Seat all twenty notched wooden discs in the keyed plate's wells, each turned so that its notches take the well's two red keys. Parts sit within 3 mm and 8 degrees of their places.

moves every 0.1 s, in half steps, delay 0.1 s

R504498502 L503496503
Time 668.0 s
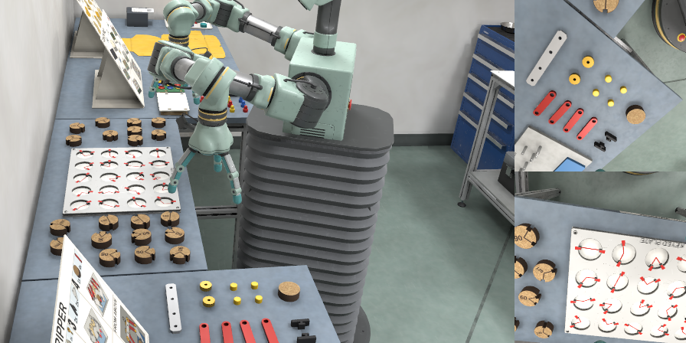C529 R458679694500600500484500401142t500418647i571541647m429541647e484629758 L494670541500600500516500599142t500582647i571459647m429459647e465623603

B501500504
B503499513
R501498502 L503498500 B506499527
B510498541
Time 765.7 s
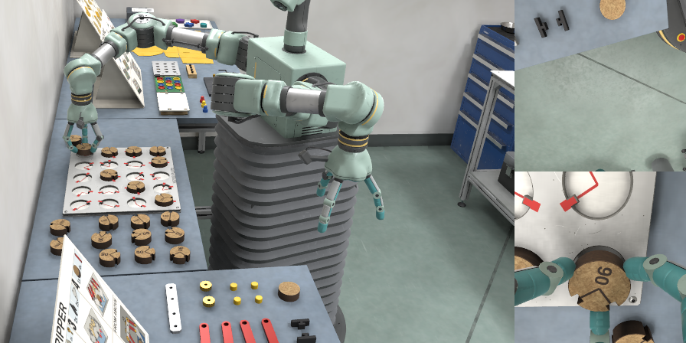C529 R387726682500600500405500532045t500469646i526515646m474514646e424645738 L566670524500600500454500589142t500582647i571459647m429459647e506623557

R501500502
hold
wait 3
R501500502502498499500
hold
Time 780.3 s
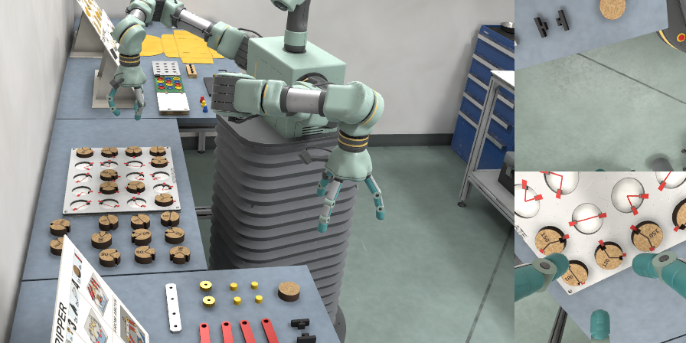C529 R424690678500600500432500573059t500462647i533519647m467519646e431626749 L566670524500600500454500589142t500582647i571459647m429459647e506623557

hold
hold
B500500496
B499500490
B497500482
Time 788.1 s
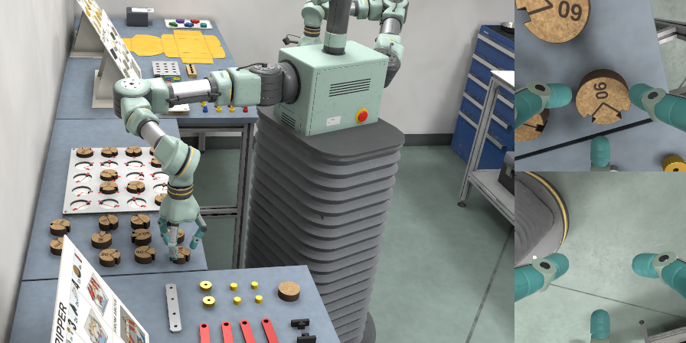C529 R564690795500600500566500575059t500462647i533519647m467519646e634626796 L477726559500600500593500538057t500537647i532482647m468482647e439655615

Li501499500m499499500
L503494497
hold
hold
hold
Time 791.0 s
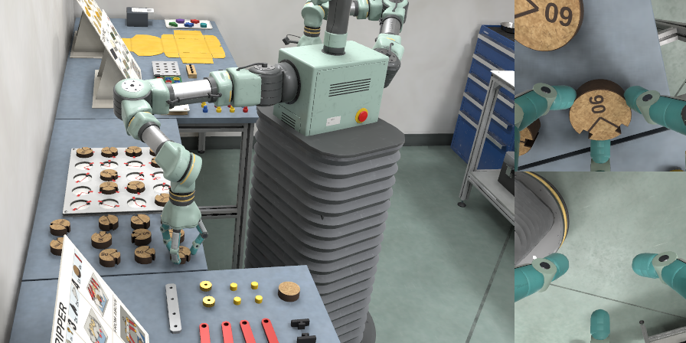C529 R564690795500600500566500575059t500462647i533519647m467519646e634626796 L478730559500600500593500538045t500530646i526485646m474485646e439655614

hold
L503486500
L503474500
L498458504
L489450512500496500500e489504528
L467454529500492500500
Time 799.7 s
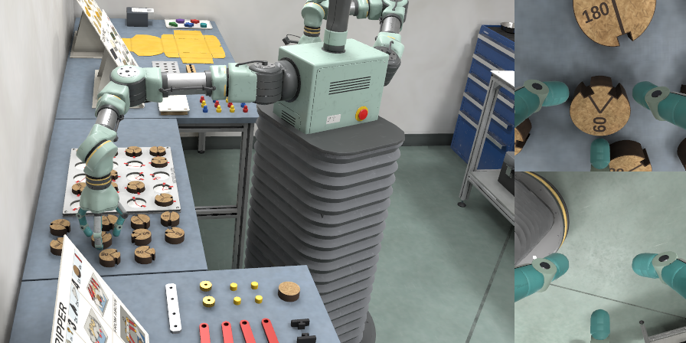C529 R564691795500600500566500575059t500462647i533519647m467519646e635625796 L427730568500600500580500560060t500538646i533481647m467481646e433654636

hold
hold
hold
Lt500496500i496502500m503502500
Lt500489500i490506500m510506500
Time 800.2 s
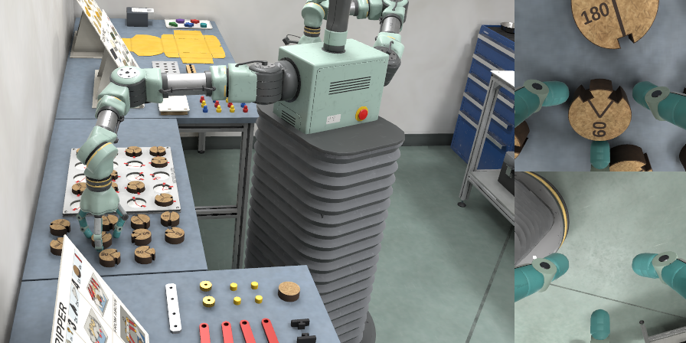C529 R564690795500600500566500575059t500462647i533519647m467519646e635625796 L427731568500600500580500560059t500537646i532482647m467481646e433654636

Lt500489500i490506500
Lt500499500i498501500m502501500
Lt500496498i493504497m506504497
Lt500491496i486508494m513507494
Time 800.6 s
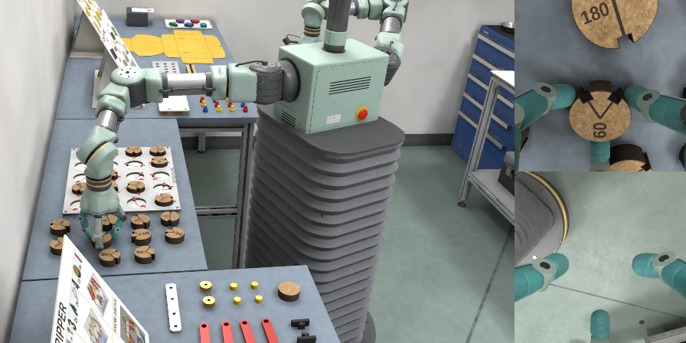C529 R564690795500600500566500575059t500462647i533519647m467519646e635625796 L427730568500600500580500560048t500532647i527485647m472484647e433654636

Lt500488496i484509493m516509494
hold
Lm514508495
hold
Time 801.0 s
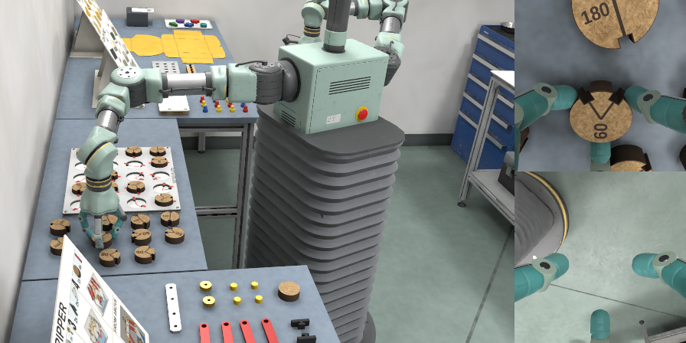C529 R564690795500600500566500575059t500462647i533519647m467519646e635625796 L427731568500600500580500560045t500531646i526485646m473485646e433654636

hold
L503484500
L504472502
L505454506500502500500
L510446518500504500500
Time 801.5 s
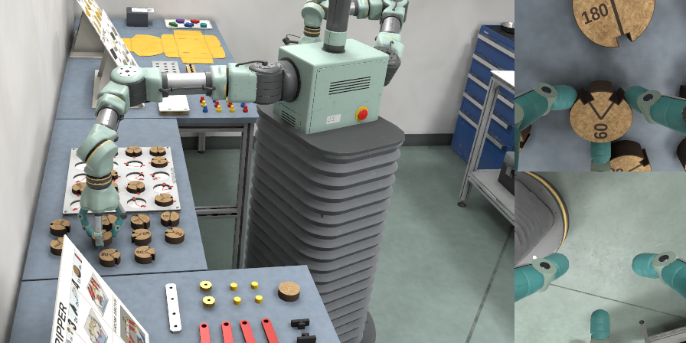C529 R564690795500600500566500575059t500462647i533519647m467519646e635625796 L427727569500600500580500560045t500531646i526485646m473485646e432653636

L518448543500512500500
L528458570500518500500
L537470592500526500500
L543482606500528500500
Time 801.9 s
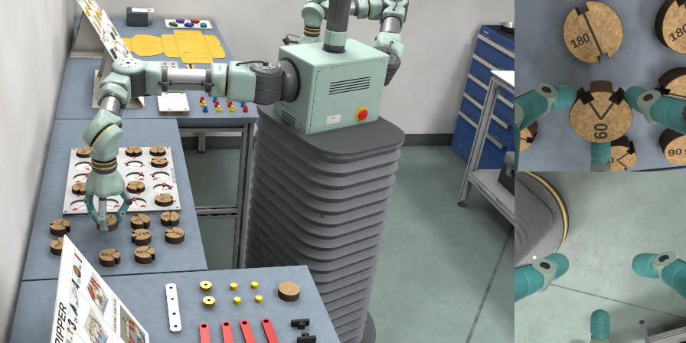C529 R564690795500600500566500575059t500462647i533519647m467519646e635625796 L430720578500600499585500553045t500531646i526485646m473485646e431650647

L545490609502530499500
L548494609502530499500
L548494609502530499500
L545492609502530499500
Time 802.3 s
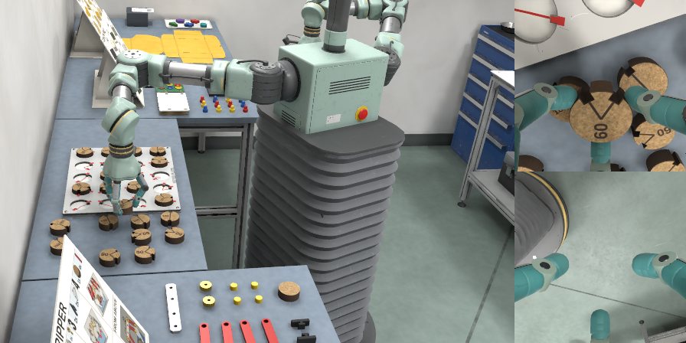C529 R564691795500600500566500575059t500462647i533519647m467519646e634625796 L438719596500600500593500537045t500531646i526485646m473485646e432650665

L545494609500530500500
L548496609500530500500i486509494
L548498609502530499500e538512612
L550498608502530499500
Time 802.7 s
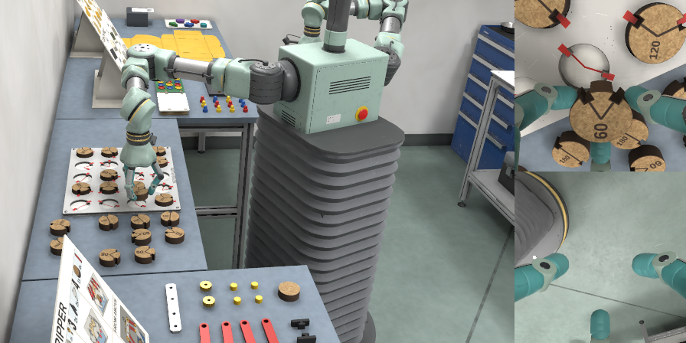C529 R564690795500600500566500575059t500462647i533519647m467519646e635625796 L445719614500600499598500521045t500531646i526486646m473485646e437651683

L547502604502530499500
L544502601500528500500
L541508591502526499500
L536514577502522499500
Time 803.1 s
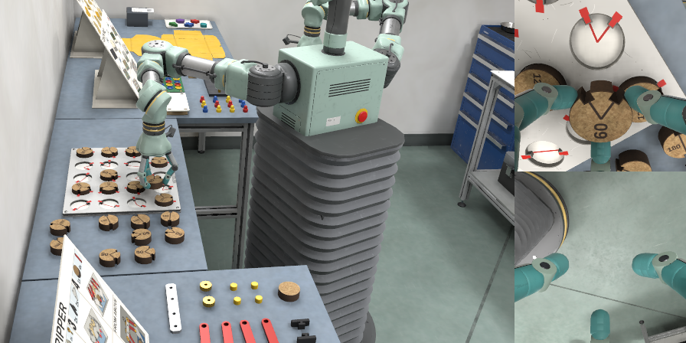C529 R564690795500600500566500575059t500462647i533519647m467519646e635626796 L452720631500600499600500505045t500531646i526486646m473485646e445653700

L524524553
L514532532501508502500
L507532515
L504526505502502499500
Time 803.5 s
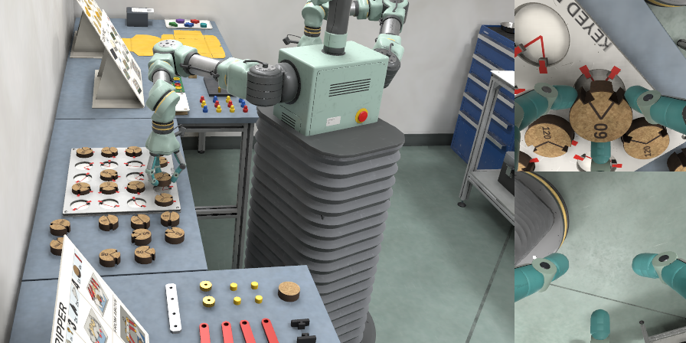C529 R564691795500600500566500575059t500462647i533519647m467519646e635626796 L455724639500600500600500498045t500531646i526486646m473485646e450656707

L500514500
hold
hold
hold
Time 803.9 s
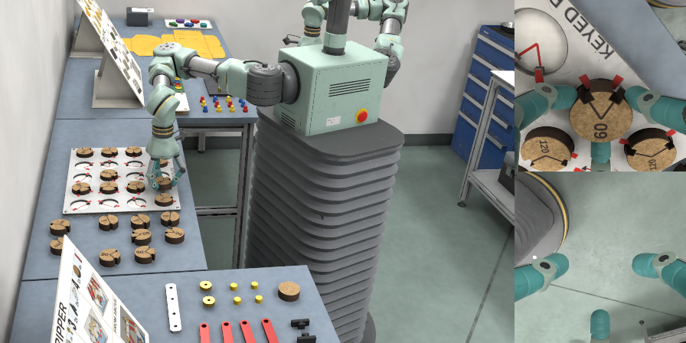C529 R564691795500600500566500575059t500462647i533519647m467519646e635626796 L455726639501600500600499498045t500531646i526486646m473485646e450657707

hold
L500498497
L500500497
L500502497
L502504499
L502504499
L502504499
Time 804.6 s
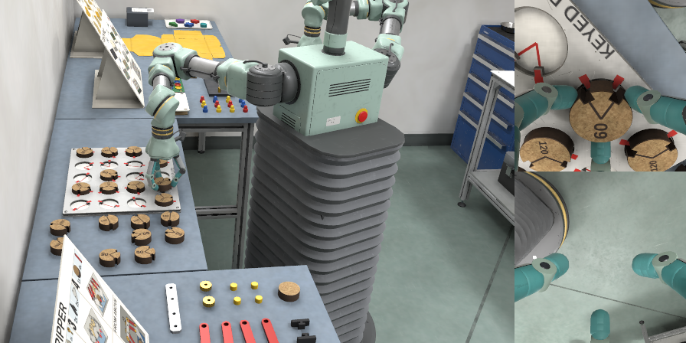C529 R564691795500600500566500575059t500462647i533519647m467519646e635626796 L455727639501600500600499498045t500531646i526486646m473485646e450658707

L502504499
L502506499
L502506496
L502506496
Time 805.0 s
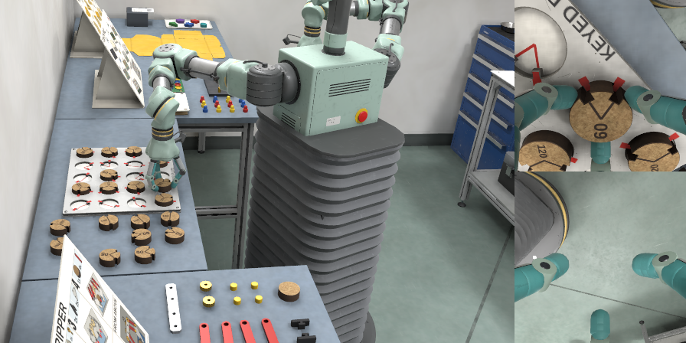C529 R564690795500600500566500575059t500462647i533519647m467519646e635626796 L455728639501600500600499498045t500531646i526486646m473485646e450658707

hold
L502502499498500501500
hold
hold
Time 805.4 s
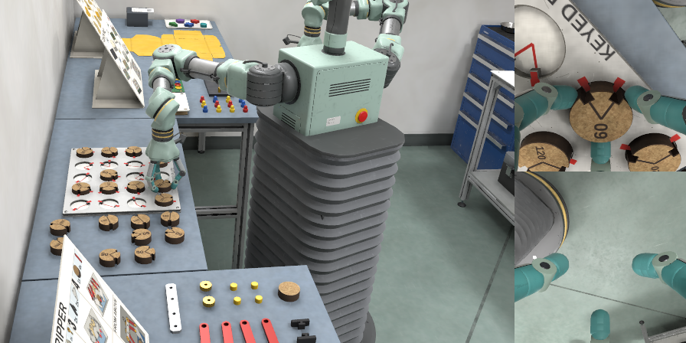C529 R564691795500600500566500575059t500462647i533519647m467519646e635626796 L455729639500600500600500498045t500531646i526486646m473485646e450659707

hold
Lt500494498i493505498m507504498
L502496499t500501500i499500500m501500500
L502486499t500502500i501499500m499499500
L502474499t500503500i502499500m498499500
L502458499t500503500i503498500m497498500
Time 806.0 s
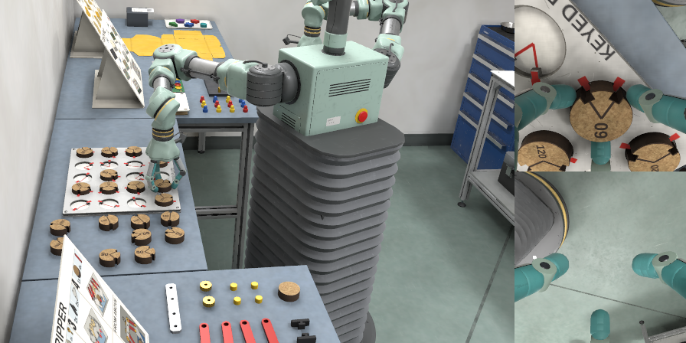C529 R564691795500600500566500575059t500462647i533519647m467519646e635626796 L455727639500600500600500498049t500534646i528485646m472484646e450658707

L503446495t500503500i503498500m497498500
L508448472500498500500i503498500m497498500
L516456445500496500500t500502500i503498500e464490449
L523470420500494500500m498499500
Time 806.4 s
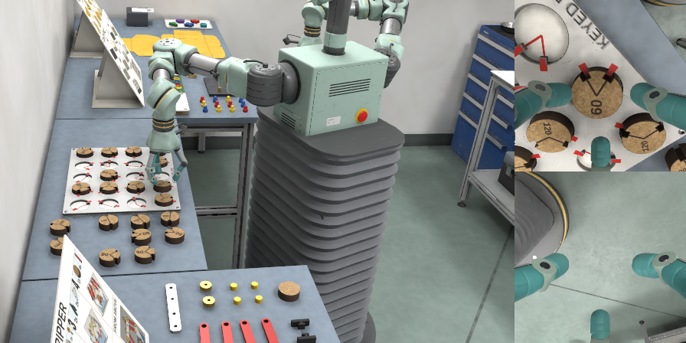C529 R564691796500600500566500575059t500462647i533519647m467519646e635626796 L456719636500600499600500499056t500537646i531483646m468482646e448654704

L529480404500494500500
L531490397500494500500m499499500
L531496395500494500500
L531500397500494500500
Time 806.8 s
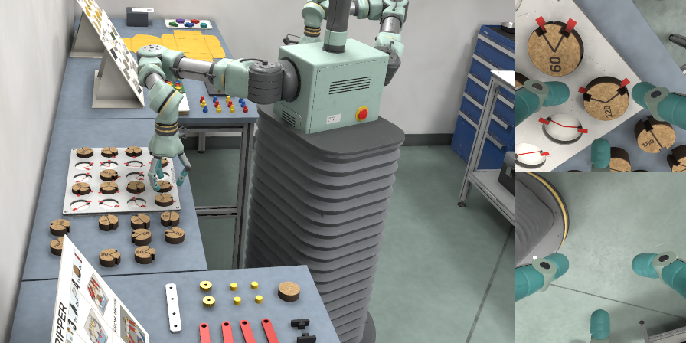C529 R564691795500600500566500575059t500462647i533519647m467519646e635625796 L460717620500600500600500502059t500537646i532482646m467481646e438655685

L531504400500494500500
L530510409500494500500
L526516420500494500500
L521524438
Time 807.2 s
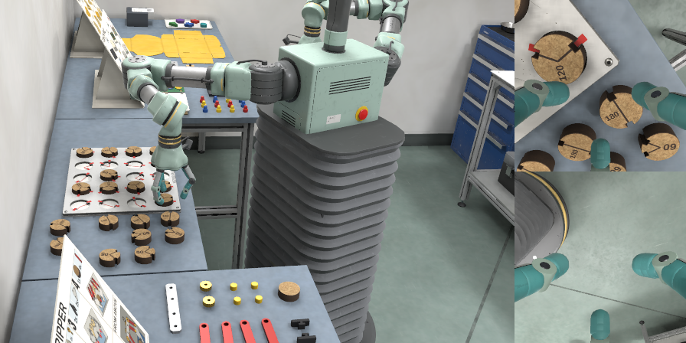C529 R564690795500600500566500575059t500462647i533519647m467519646e635625796 L465719605500600500600500506059t500537646i532482646m467481646e433658665

L515530456
L509530477
L507526489
hold
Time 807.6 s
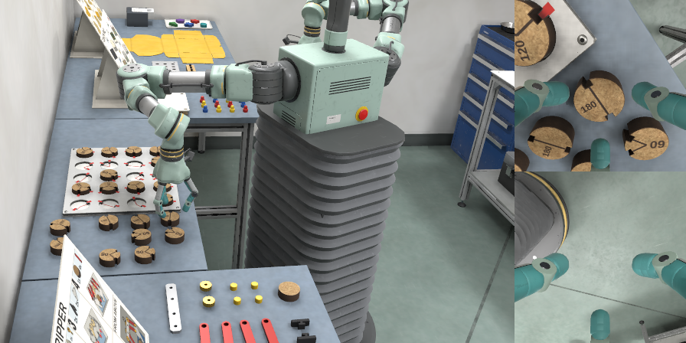C529 R564690795500600500566500575059t500462647i533519647m467519646e635625796 L466724599500600500600500506059t500537646i532482646m467481646e432660659

hold
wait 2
L500502497
L499508498
L497514497
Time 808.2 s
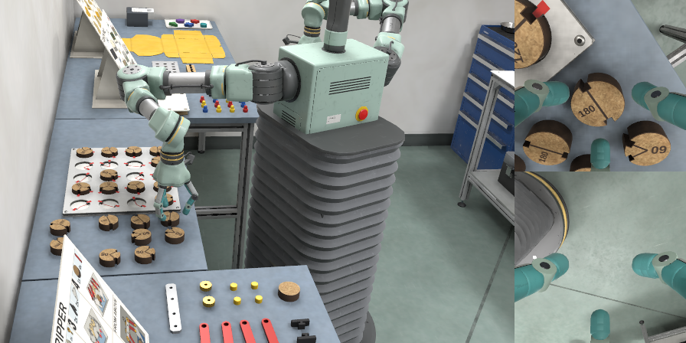C529 R564690795500600500566500575059t500462647i533519647m467519646e634625796 L466725599500600500600500506059t500537646i532482646m467481646e432661659

L499518498
L499518498
L500516500
hold
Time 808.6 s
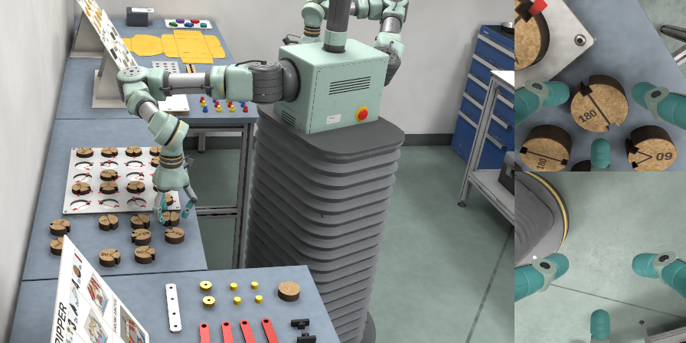C529 R564690795500600500566500575059t500462647i533519647m467519646e634625796 L466728599500600500600500507059t500537646i532482646m467481646e432662659

L503506500
hold
hold
hold
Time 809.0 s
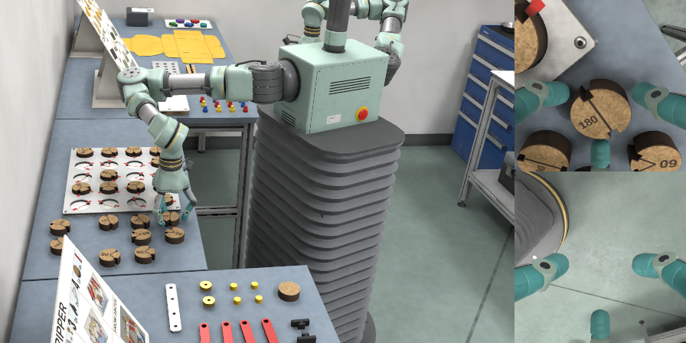C529 R564690795500600500566500575059t500462647i533519647m467519646e635625796 L466730599500600500600500506059t500537646i532482646m467481646e432663659

Lt500496500i497501500m503502500
Lt500489500i490505500m510506500
Lt500489500
Lt500499500i498501500m502501500
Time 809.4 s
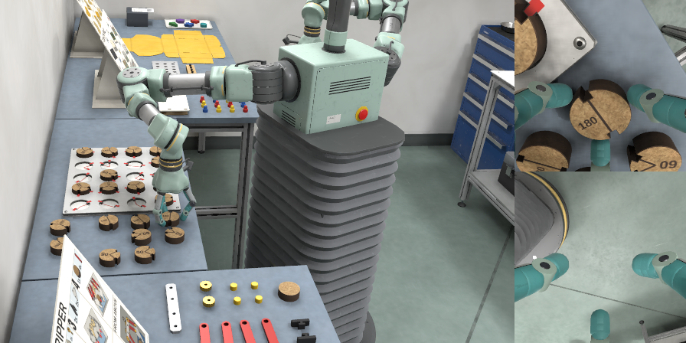C529 R564690795500600500566500575059t500462647i533519647m467519646e635625796 L466730599500600500600500506047t500531647i527484647m472484647e432663659

Lt500495498i493504497m507504497
Lt500490496i486508494m514508494
Lt500487495i484509493m516509493
hold
Lt500489496i485508494
hold
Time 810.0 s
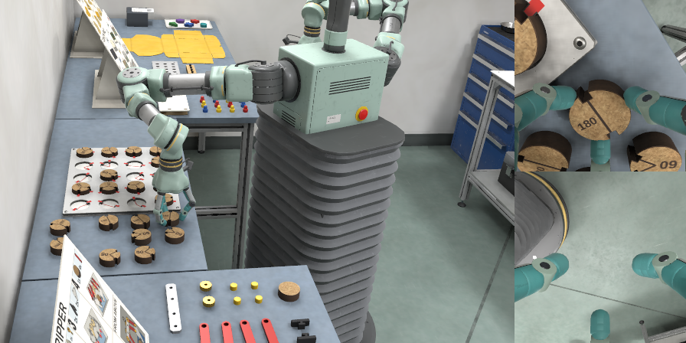C529 R564690795500600500566500575059t500462647i533519647m467519646e634625796 L466730599500600500600500506045t500530646i526485646m473485646e432663659

hold
L502486499
L500474500
L495458504e499486514
L485450510500502500500
L464452525500506500500
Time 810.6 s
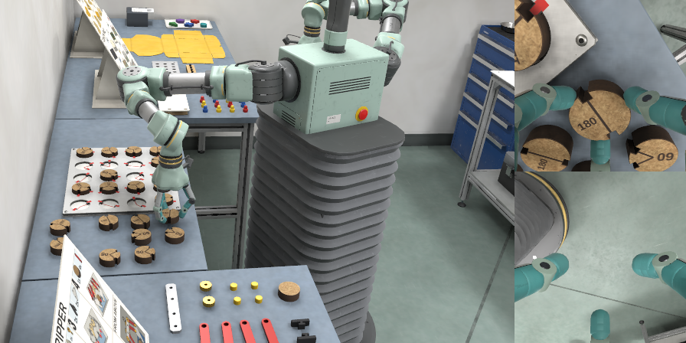C529 R564690795500600500566500575059t500462647i533519647m467519646e635626796 L465726599500600500600500506045t500530646i526485646m473485646e432661660

L440460541500510500500
L420470555501512502500
L408480562501514502500
L404486563501514502500
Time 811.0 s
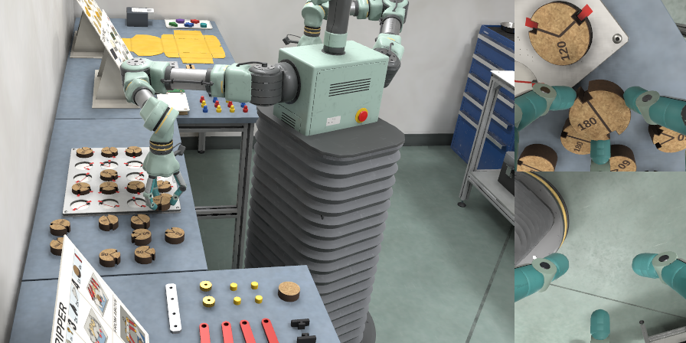C529 R564690795500600500566500575059t500462647i533519647m467519646e635626796 L455720606500600500600500501045t500530646i526485646m473485646e434656673

L401490563500516500500
L403494562500516500500
L404498563500516500500
L404498566501516502500e528494563
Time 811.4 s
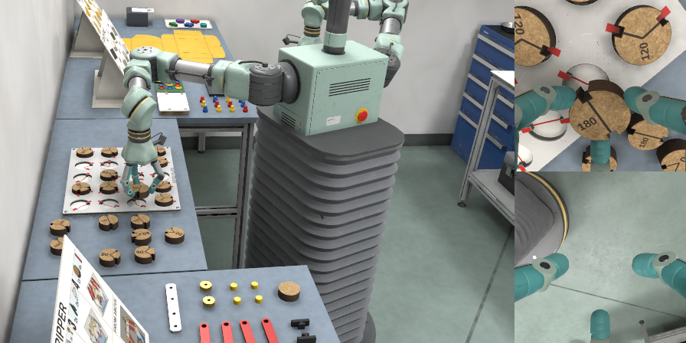C529 R564690795500600500566500575059t500462647i533519647m467519646e635626796 L439719616501600500600499492045t500530646i526485646m473485646e438653686

L401498566501516502500
L401496566501516502500i486509494
L404500566501514502500
L404500566500514503500
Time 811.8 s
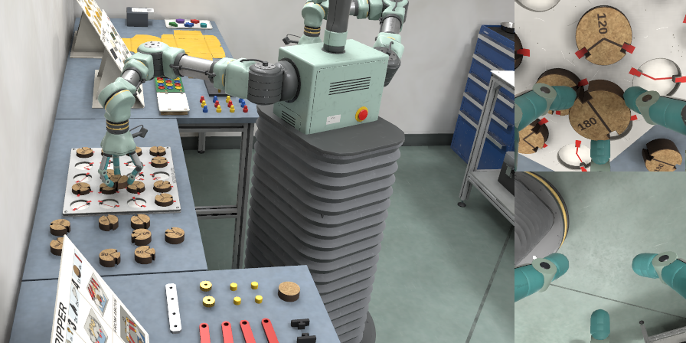C529 R564691795500600500566500575059t500462647i533519647m467519646e635625796 L423719627501600500599499484045t500530646i526485646m473485646e441652693

L404500566500514503500
L408500562498516501500
L416500559500516500500
L426504552500514500500
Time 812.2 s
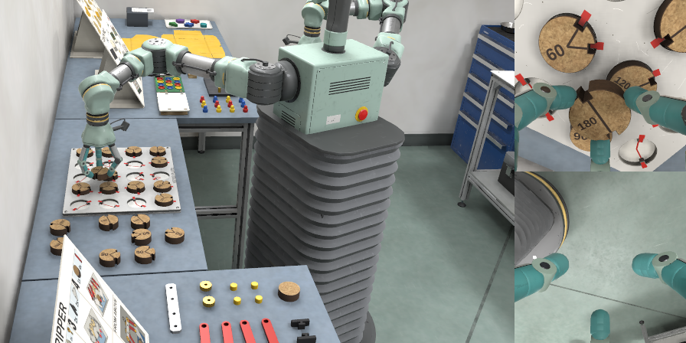C529 R564691795500600500566500575059t500462647i533519647m467519646e635625796 L407719638500600500597499475045t500530646i527485646m473485646e443651696

L435508544501510502500m514509494
L452518530501508502500
L470528517
L487528509
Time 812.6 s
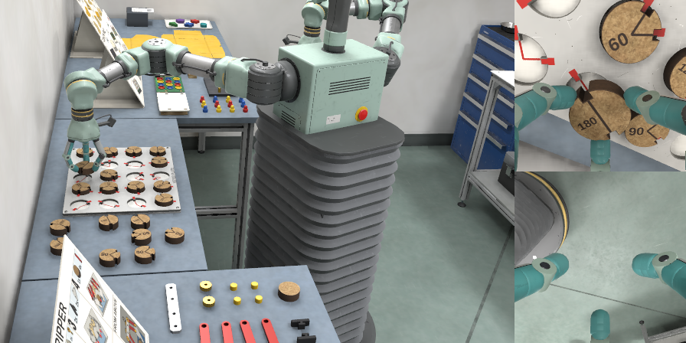C529 R564690795500600500566500575059t500462647i533519647m467519646e635625796 L396721644501600500595499470045t500530646i527485646m473485646e442653695

L495524504
L500512500
hold
hold
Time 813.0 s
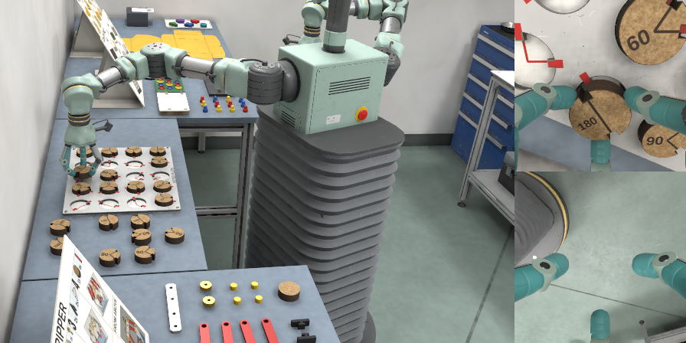C529 R564690795500600500566500575059t500462647i533519647m467519646e635625796 L395726645501600500595499469045t500530646i526485646m473485646e442655695

hold
L502498499
L502500499
L502500496
L502502496
L503502497
